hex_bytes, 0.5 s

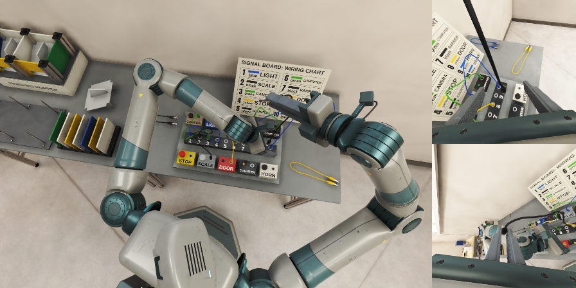R 149 549 325, -55 51 66, 46 85 -26, 12. L 211 904 344, 56 82 13, 24 -1 -97, 100. Base. Camera 1157, 0 94 35, 100 0 0

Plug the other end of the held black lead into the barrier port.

7FC7FE800800800800FFF7FC8037FC80A7FA80A882800800800
